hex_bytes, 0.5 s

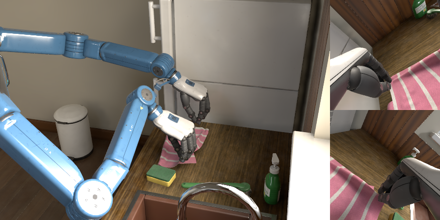R 34 939 1235, 11 99 -3, 96 -11 -26, 0, tips 21 54 178, 30 71 178, 5 69 178, -18 70 173, -40 73 155. L 98 940 1473, 10 99 -3, -96 11 27, 0, tips 20 -59 176, 30 -74 178, 6 -73 178, -18 -74 173, -39 -76 155. Camera 1001, -2 52 86, 100 4 0

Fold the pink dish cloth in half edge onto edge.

801800800800800800FFF8008008008008008008008008008008008008008008007FF800800800800800FF6800800800800800800800800800800800800800800800
